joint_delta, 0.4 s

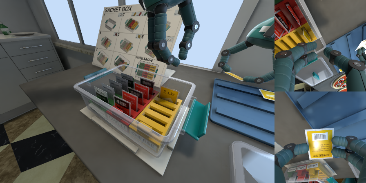R joints 88 56 -85 76 -67 72 -10, 527 -188 73, -9 28 -96, -73 -67 -13, 38, tips 0 -28 129, 12 27 131, -12 27 130. L joints 100 48 -82 105 -80 62 27, 430 -3 147, 5 -33 -94, 64 -71 28, 12, tips 0 15 145, 12 -14 146, -12 -14 146. Torso joints 486. Base. Head 15 35. Camera 193 23 209, 79 21 -58, 26 -97 0

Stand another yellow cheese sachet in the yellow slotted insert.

R485550529650567368806485t500503499i500498499m500498499 L398554587489558428150499t500500500i500500500m500500500 B500500500 E500499
